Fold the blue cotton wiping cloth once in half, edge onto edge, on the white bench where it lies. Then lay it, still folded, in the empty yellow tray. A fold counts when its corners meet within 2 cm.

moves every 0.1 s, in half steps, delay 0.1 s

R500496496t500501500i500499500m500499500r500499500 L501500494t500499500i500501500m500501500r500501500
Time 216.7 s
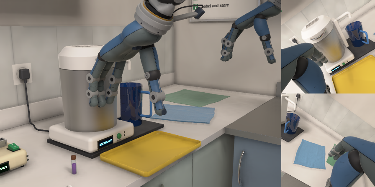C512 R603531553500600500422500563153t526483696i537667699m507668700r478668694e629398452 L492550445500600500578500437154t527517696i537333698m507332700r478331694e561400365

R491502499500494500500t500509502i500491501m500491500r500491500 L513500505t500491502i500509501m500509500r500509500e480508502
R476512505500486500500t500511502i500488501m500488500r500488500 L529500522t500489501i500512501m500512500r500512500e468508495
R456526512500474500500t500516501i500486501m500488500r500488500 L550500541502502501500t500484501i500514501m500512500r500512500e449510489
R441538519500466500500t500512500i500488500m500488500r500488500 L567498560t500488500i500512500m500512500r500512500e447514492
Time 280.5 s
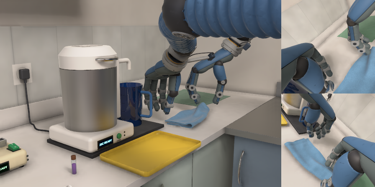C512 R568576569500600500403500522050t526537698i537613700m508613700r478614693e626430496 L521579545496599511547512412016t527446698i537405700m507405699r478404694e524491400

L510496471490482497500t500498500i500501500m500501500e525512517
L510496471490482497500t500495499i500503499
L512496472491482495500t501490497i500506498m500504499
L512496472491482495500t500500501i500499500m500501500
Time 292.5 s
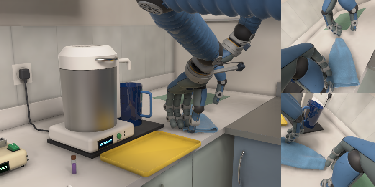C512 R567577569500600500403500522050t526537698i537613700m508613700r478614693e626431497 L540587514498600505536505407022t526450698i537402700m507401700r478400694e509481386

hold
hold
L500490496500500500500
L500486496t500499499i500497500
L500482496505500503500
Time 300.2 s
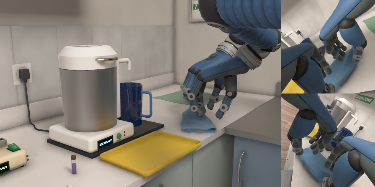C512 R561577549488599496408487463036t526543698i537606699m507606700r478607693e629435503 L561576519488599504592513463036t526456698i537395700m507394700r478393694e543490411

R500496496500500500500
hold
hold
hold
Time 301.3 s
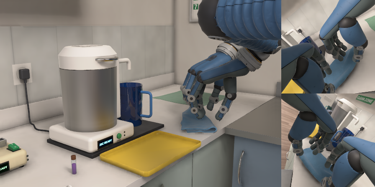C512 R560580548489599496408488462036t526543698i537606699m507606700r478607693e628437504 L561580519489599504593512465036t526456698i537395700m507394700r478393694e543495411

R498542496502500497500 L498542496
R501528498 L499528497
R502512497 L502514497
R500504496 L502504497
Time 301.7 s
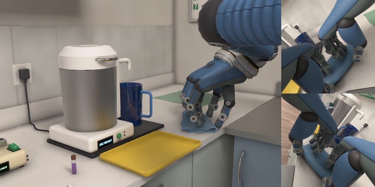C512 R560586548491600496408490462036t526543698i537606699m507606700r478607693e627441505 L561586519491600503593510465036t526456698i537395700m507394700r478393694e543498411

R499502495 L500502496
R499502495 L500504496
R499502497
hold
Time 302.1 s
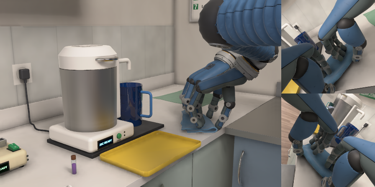C512 R560587548491600496408490462036t526543698i537606699m507606700r478607693e627442505 L561587519491600503593510465036t526456698i537395700m507394700r478393694e544498411

L499500497
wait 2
Rt500506500i500497501m500495500r500496500 Lt500494500i500505500m500505500r500506500
hold
R500500496i500496500m500495500r500496500 Li500505500m500505500r500506500
Rt500505500i500493500m500494500r500496500 L500502496t500495500i500505500m500505500r500506500
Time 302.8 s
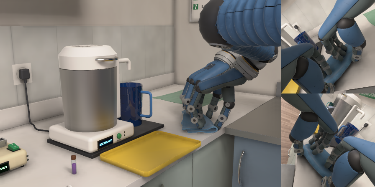C512 R560587548491600497408490462028t527548698i536603700m507602700r478603693e627442505 L561587519491600503593510465027t526452698i537399700m507399700r478398694e544498411

Rt500504500r500496500 Lt500496500i500505500m500505500r500506500
R502500497t500504500i500494500m500494500r500496500 Lt500496500i500505500m500506500r500506500
Rt500504500i500493500m500494500r500496500 Lt500495500i500506500m500506500r500506500
R503502499t500504500i500493500m500494500r500496500 Lt500495500i500506500m500506500r500506500
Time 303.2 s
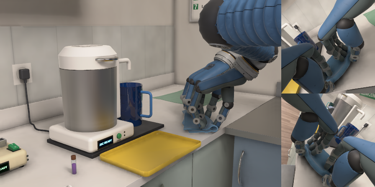C512 R560587548491599496408490462018t527552698i537597700m507596700r478599693e627442506 L561587519491600503593510465018t526448698i537403700m507404700r478405694e544498411

Rt500504500i500493499m500494499r500496500 Lt500495500i500506500m500506500r500506500
Rt500504500i500491499m500494499r500496500 Lt500495499i500507499m500506499r500506500
R503500499t500505500i500492499m500494500r500496500 Lt500495500i500507499m500507499r500506500
Rt500505500i500493499m500495500r500495500 Lt500495500i500507499m500506499r500506500
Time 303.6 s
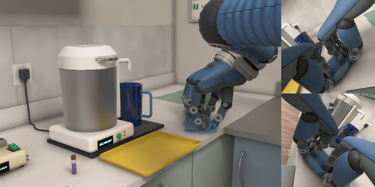C512 R560587548490599496408489462007t527556698i537590701m507590700r478594693e627442506 L560587519490599503593510465006t527442698i537410700m507410700r478413694e544498411

R503502499t500505500i500497499m500494500r500495500 Li500506500m500505500r500506499
Rt500506499m500493499r500495500 L503502495t499494500i500502500m500506500
Rt500504499i500496499m500498499r500493500 Lt499493499m500501499
R503502502t500513496i500490497m500496497r500492500 Lt500491497i500508497m500503498
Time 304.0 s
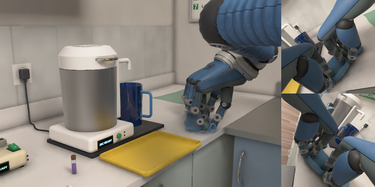C512 R560587547490599496408489462002t527559699i537588700m507586701r478589694e627442506 L560587519490599503593510465002t527440699i537412701m507414701r478419693e544498411

Rt501521493i499485495m500494496 Lt501482494i499514496m500507497
Rt502526491i499483494m501492496 L500502496t502475490i499519493m500510496
Lt502474490i499519493
Rm501493497
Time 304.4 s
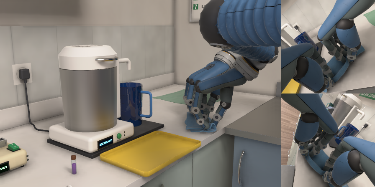C512 R560587547490599496408489462000t527561698i537587701m507585699r478582694e627442506 L560587520490599503593510465000t527439699i537413701m507415700r478419693e544498411

Lt502474491
R504502498 L502502497
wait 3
L504502498
hold
hold
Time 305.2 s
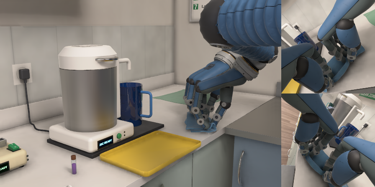C512 R560587547490599496408489462000t527561698i537587701m507584699r478581694e627442506 L560587520490599503593510465000t528438698i538413701m507416699r478419693e544498411

R504502498 L502502497
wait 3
R498482499500504496500 L494482499501504498500e491536495
R495460501500508496500 L486460501500508496500e477524489
R489432503501512494500 L475436504501512494500e463502483
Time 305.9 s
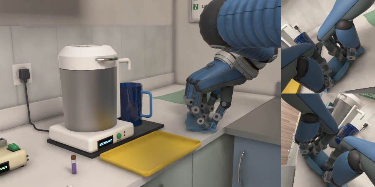C512 R560586548491600496408490463000t527561698i537587701m507584699r478581694e627442505 L561586520491599503593510464000t528438698i538413701m507417699r478420693e544499411

R487414506501516494500 L468418507500516493500e463468483
R495408513500522493500 L472410516501522491500e465460484
R503412523500528493500t502525491 L475412527500528493500e471464486
R511422529500532493500 L480420535500532493500
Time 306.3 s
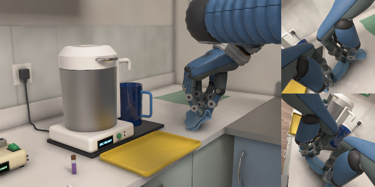C512 R558571550494600497403494475000t527561698i537587701m507584699r478581694e626431497 L556572523496600503588506453000t528438698i538413701m507417699r478420693e535494407

R513428533500534493500 L480426539500534493500
R515432534500532493500 L482432538501534494500
R515436530500530493500e485484470 L482436536503530495500
R512444523499526495500e485490475 L486444529503526495500
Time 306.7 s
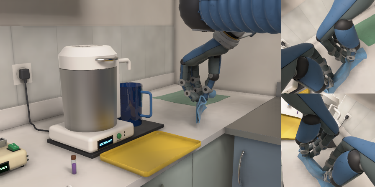C512 R561560556497600497400497494000t527561698i537586700m507584699r478581694e627423491 L553561530500600502577501437000t528438699i538413701m507417699r478420693e532488405

R511456518500520496500e483498481 L489454523502520497500
R507470508501512498500 L493470512504514498500
R504484505501506498500
hold
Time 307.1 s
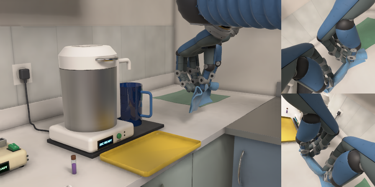C512 R562555559499600497400499503000t526561698i537586700m507584699r478581694e626420487 L551555533502600502571500430000t528438699i538413701m507418699r478420693e531486405

hold
R500496496
hold
hold
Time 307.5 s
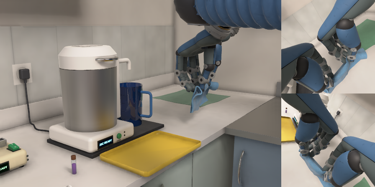C512 R562555559499600497400499503000t526561698i537586700m507584699r478581694e626420487 L551555533502600503571501429000t528438699i538413701m507418699r478420693e530486404

hold
hold
hold
hold
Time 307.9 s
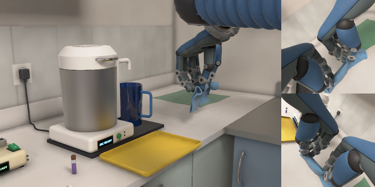C512 R562555559499600497400499503000t526561698i537586700m507584699r478581694e626420487 L551555533502600504571501429000t528438699i538413701m507418699r478420693e530486404

hold
hold
hold
hold
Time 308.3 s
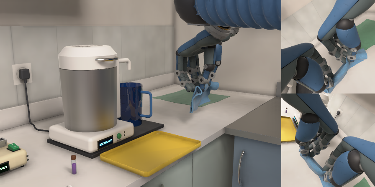C512 R562555559499600497400499503000t526561698i537586700m507584699r478581694e626420487 L551555533502600503571501429000t528438699i538413701m507418699r478420693e530486404

hold
hold
hold
hold
hold
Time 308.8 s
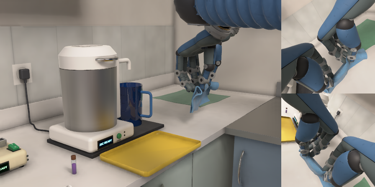C512 R562555559499600497400499503000t526561698i537586700m507584699r478581694e626420487 L551555533502600503571501429000t528438699i538413701m507418699r478420693e530486404

hold
hold
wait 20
R509514501502504501500 L507512500501504503500
R517532503502508504500 L511526504502506504500
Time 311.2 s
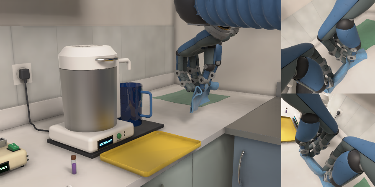C512 R562555559499600497400499503000t526561698i537586700m507584699r478581694e626420487 L551555533502600503571501429000t528438699i538413701m507418699r478420693e530486404

R524548507503510506500 L516540509501510505500e520538514
R523552511503512506500 L510544515503510506500
R503544515e499542541 L493540519
R477534519e476552533 L472532521502506504500
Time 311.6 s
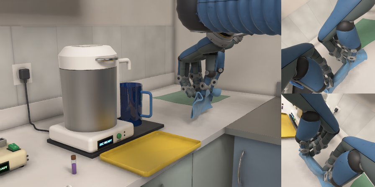C512 R565564561496600498401496510000t526561698i538586700m507584699r478581694e631423493 L553563536499600504567504426000t529438699i538413701m507418699r478420693e532491405

R456524520502502501500e459558527 L453524521
R446518522e455560522 L444516521
R448514521e456558520 L446512522503500499500
R454512519e461556519 L452510518
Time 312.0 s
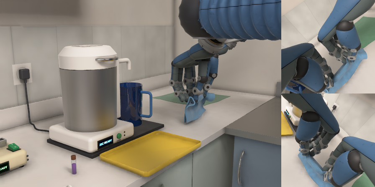C512 R557568566496600498401496510000t526561698i538586700m507584699r478581694e625429495 L545567541498600504565504424000t529438699i538413701m507418699r478420693e533494406

R470506512 L468506511
hold
hold
hold
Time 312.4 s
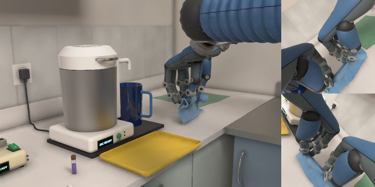C512 R553570568496600498401496510000t526561698i538586700m507584699r478581694e622432496 L541569543499600504566504425000t529438698i538413701m507418699r478420693e533495406

L500494496
hold
hold
R501496498
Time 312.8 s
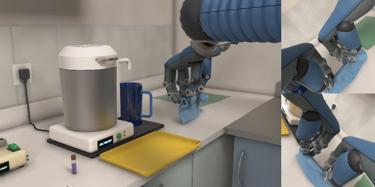C512 R553570568495600499401495510000t526561698i538586700m507584699r478581694e623432496 L540568543498600505566505425000t529438698i538413701m507418699r478420693e533495406

R501496498
L502494497
R501496498
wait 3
R500494496502500504500 L500494496502500504500
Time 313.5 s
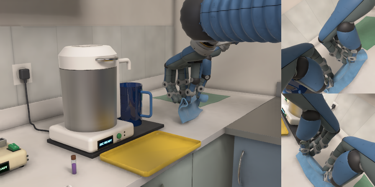C512 R553570568495600499401495510000t526561698i538586700m507584699r478581694e623432496 L541568543498600505566505425000t529438698i538413701m507418699r478420693e534495406

R500494496503500506500 L500492496503500506500
R499494497505500507500 L500490496505500507500
R501494498504500509500 L500488496504500509500
R499494497504500509500 L498490496504500509500
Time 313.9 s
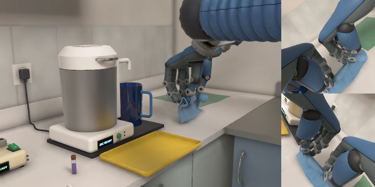C512 R553570568493600500401493510000t526561698i538586700m507584699r478581694e625432497 L540568543496600507566508425000t529438698i538413701m507418699r478420693e533494406

R499494497504500509500 L498490496502500508500
hold
hold
hold
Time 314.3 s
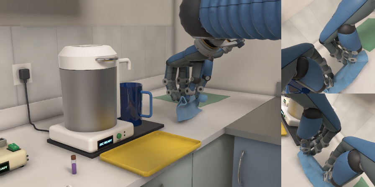C512 R552569568488599503401488510000t526561698i538586700m507584699r478581694e629431499 L540567544491599508565512425000t529438698i538413701m507418699r478420693e533493406

R500496496
hold
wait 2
L501496494502500501500
hold
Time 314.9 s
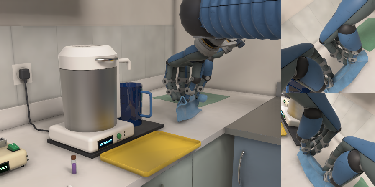C512 R552569568488599503401487510000t526561698i538586700m507584699r478581694e630431499 L540567543491599508565512425000t529438698i538413701m507418699r478420693e533493406

L500496496
hold
R502496497
hold
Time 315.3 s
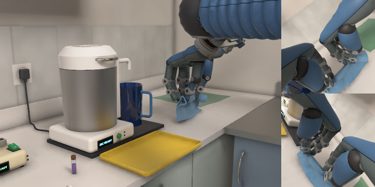C512 R552569568488599503401487510000t526561698i538586700m507584699r478581694e630431499 L540567544490599509565513425000t529438698i538413701m507418699r478420693e533493406

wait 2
L501496494
R507502492 L507500492
R513510489 L513506489
R520512486 L520508486
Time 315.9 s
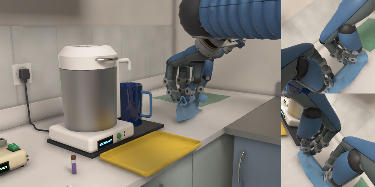C512 R553570568488599503401488510000t526561698i538586700m507584699r478581694e630431500 L540567543490599509565513425000t529438698i538413701m507418699r478420693e533493406

R525510485 L526506483
R528506484e505512512 L529502482
R529504482e503512511 L529500482
R521502487e497514510
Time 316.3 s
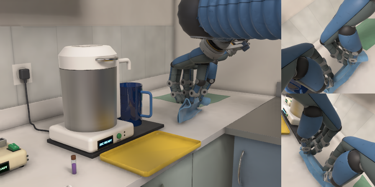C512 R557572566487599503401487510000t526561698i538586700m507584699r478581694e633430501 L545569541490599509565514426000t529438698i538413701m507418699r478420693e532493405

Re492518509 L510498492
hold
hold
hold
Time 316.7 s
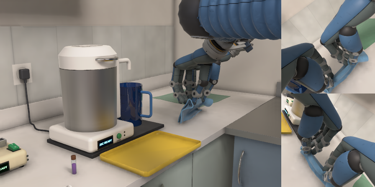C512 R559573565487599503401487510000t526561698i538586700m507584699r478581694e634429501 L546569540490599509565513425000t529438698i538413701m507418699r478420693e532493405

hold
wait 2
L501494494
hold
hold
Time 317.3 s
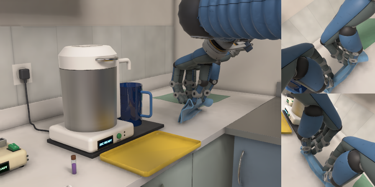C512 R559573565488599503401487510000t526561698i538586700m507584699r478581694e634429501 L546569540490599509565513425000t529438698i538413701m507418699r478420693e532493405

hold
hold
hold
hold
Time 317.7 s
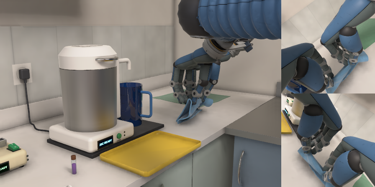C512 R559573565488599502401487510000t526561698i538586700m507584699r478581694e634429501 L546569540490599509565513425000t529438698i538413701m507418699r478420693e532493405

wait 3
R493496500 L491498499
R483498506 L483500506499500497500e515520506
R473500510499500497500 L473502510e517524510
R471502511 L471502511
R470502512 L472506509499500497500
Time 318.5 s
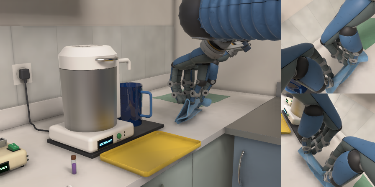C512 R556573566488599502401488510000t526561698i538586700m507584699r478581694e630432501 L543569542491599508565512425000t529438698i538413701m507418699r478420693e533495406

R473502510501500498500 L473508507
R474502508501500498500 L474510508499500497500
R477504507499500497500 L477512507
L485506503
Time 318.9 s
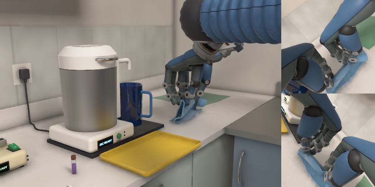C512 R552574569490599501401490510000t526561698i538586700m507584699r478581694e627435500 L539571544493600507566510425000t529438698i538413701m507418699r478420693e534496406

R492500502
hold
hold
R502496497 L502496497
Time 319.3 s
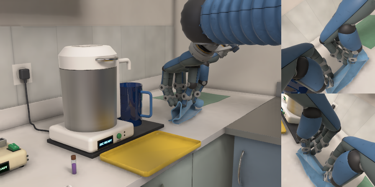C512 R550575569491600501401491510000t526561698i538586700m507584699r478581694e625437500 L537572544493600507566510425000t529438698i538413701m507418699r478420693e534496406

hold
R500498496502500501500
R500496496
hold
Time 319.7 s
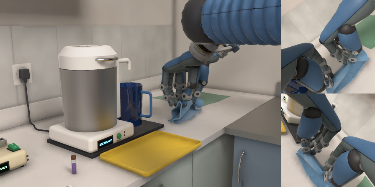C512 R550575569491600501401491510000t526561698i538586700m507584699r478581694e625436501 L537572545493600507566510425000t529438698i538413701m507418699r478420693e534496407

hold
R492496502501500503500 L488496500502500504500
R481498510503500506500e485534517 L478498506503500506500
R471500513504500509500 L471502511506500510500
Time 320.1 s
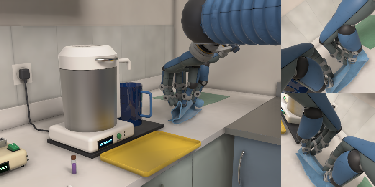C512 R549575569490599501401490510000t526561698i538586700m507584699r478581694e625436501 L537572545493599507566510425000t529438698i538413701m507418699r478420693e534496407

R466502515506500510500 L467504513506502510500e524522514
R467506513507502511500 L468510511507502511500e521526512
R470510512506502513500 L469516510507500511500e521530508
R473512510506500513500 L472518509507500511500e523530509
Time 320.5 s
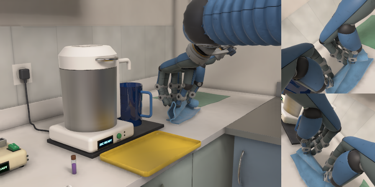C512 R543576573484599504402484510000t526561698i538586700m507584699r478581694e626440504 L530574548487599510564516425000t529438698i539413701m507418699r478420693e535498407

R478514510507500511500 L477518507506500510500
R485508505 L485510503505500507500
hold
R498496496501500503500
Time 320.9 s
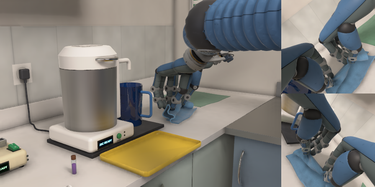C512 R539579575479598507403479509000t526561698i538587701m507584699r478581694e627444507 L526577550482597513563522426000t529438698i539413701m507418699r478420693e536500407

L499496495
hold
hold
hold
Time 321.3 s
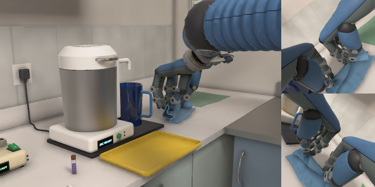C512 R539579575478597507403478509000t526561698i538587701m507584699r478581694e628444507 L526577550481597514563522426000t529438698i539413701m507418699r478420693e536500407

hold
hold
hold
R493498500 L492502498
R485502505 L485506503
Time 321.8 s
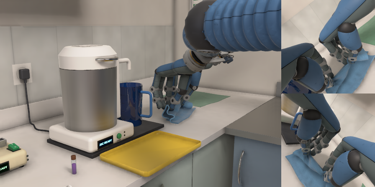C512 R539579575478597507403478509000t526561698i538587701m507584699r478581694e628444507 L526577550481597514564523426000t529438698i539413701m507418699r478420693e536500407

R477506507 L478512506
R477510507 L477514507
R480510507 L481516505
R484512504 L486514501
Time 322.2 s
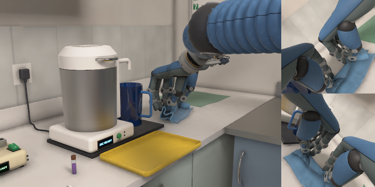C512 R535581577479598506403478509000t526561698i538587701m507584699r478581694e625448508 L522580552482598513564522426000t529438698i539413701m507418699r478420693e539502409

L492508498
L496502495
hold
hold
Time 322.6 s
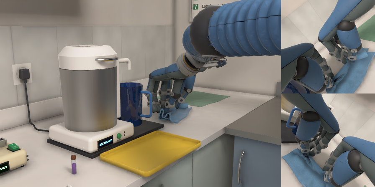C512 R533583578479597507403478509000t526561698i538587701m507584699r478581694e624450508 L521582553482597513564522426000t529438698i539413701m507418699r478420693e539503409

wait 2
Rt502522492i499486494m500495497r500501500 Lt500478492i498516494m501503498r500498501
Rt501509496i499497497m500503499r500508500 Lt499491496i498505497m501495499r500491501
Rt500495499i499508499m500511500r500510499 Lt498506499i499492499m500487500r500490499
Rt500489500i499511499m500513500r500516500 Lt498512500i499487501m500486501r500483500
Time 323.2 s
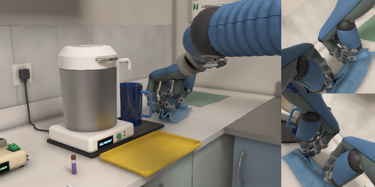C512 R533582578478597507403478509000t526561698i538587700m507586699r478583693e624450508 L521582553481597514564522426000t528438698i538412701m507416699r478417694e539503409

Rt501487501i500511500m500512501 Lt499514500i500488499m500487501r500489500
Rt500491501m500506500r500508501 Lt499509501i500494499m500494501r500492501
Rt500498500i500502500m500501500 Lt500502500i500500498m500498500
Rt500501500 Li500501500
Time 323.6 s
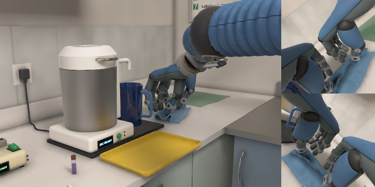C512 R533582578478597507403478509024t526549698i537600700m507600699r478599694e624450508 L521582553481597514563522426025t526450698i537400700m507400700r478401694e539503409

Ri500499500r500501500 Lm500501500r500499500
Ri500501500r500498500
R499490497t500504499i500499500r500496500 L501490494
R499478497499500497500t500507498i500497499m500499499 L500478496499500497500
R498462499499500495500 L500464496496500495500
